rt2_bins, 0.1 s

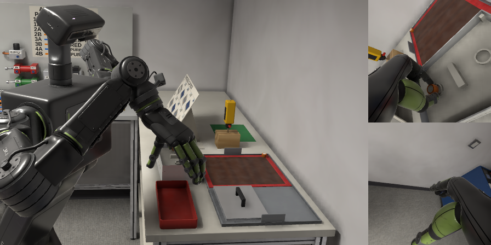R 460 -170 364, 0 0 -100, 100 0 0, 96, tips 15 -12 123, 21 106 124, 4 106 125, -13 107 122, -28 104 102. L 133 550 90, -8 16 -98, -84 -55 -2, 7, tips 15 -31 124, 16 -62 125, 7 -45 63, -10 -42 56, -22 -42 51. Base. Camera 794 -917 754, -37 87 -33, 91 41 5

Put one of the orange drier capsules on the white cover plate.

0 128 128 128 128 128 128 0 128 128 128 128 128 128 128 128 128 128 128 128 128 128 128 128 128 128 129 128 128 255 128 128 128 128 128 128 128 128 128 128 128 128 128 128 128 128 128 128
